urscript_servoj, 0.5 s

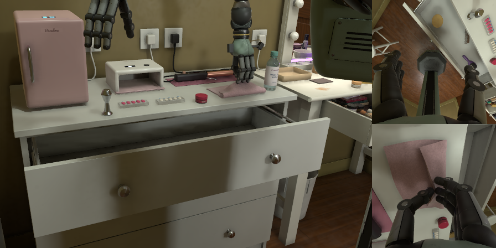R joints -34 110 -3 95 -56 21 -34, 363 -575 253, -12 10 -99, -73 67 15, 0, tips 0 -9 144, 23 10 146, 0 9 144, -23 10 146. L joints 126 2 -122 82 -65 40 -101, 561 -4 473, 0 0 -100, 0 -100 0, 126, tips 0 76 145, 23 -74 147, 0 -74 147, -23 -74 147. Torso joints 718. Camera 116 753 624, 30 -87 -39, -94 -34 4
servoj([-0.5937, 1.9227, -0.0513, 1.6518, -0.9728, 0.3598, -0.5905]) # right
rq_move(254) # right
set_thumb([0.000, -0.009, 0.144]) # right
set_index([0.023, 0.010, 0.146]) # right
set_middle([0.000, 0.009, 0.144]) # right
set_ring([-0.023, 0.010, 0.146]) # right
servoj([2.2045, 0.0276, -2.1312, 1.4324, -1.1274, 0.6982, -1.7607]) # left
rq_move(0) # left
set_thumb([0.000, 0.076, 0.145]) # left
set_index([0.023, -0.074, 0.147]) # left
set_middle([0.000, -0.074, 0.147]) # left
set_ring([-0.023, -0.074, 0.147]) # left
set_torso([0.718])

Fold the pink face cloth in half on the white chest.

servoj([-0.9034, 2.0410, 0.0997, 1.4105, -0.8849, 0.5545, -0.6262]) # right
rq_move(255) # right
set_thumb([0.000, -0.002, 0.141]) # right
set_middle([0.000, -0.003, 0.139]) # right
servoj([2.2049, 0.0280, -2.1307, 1.4334, -1.1275, 0.6979, -1.7602]) # left
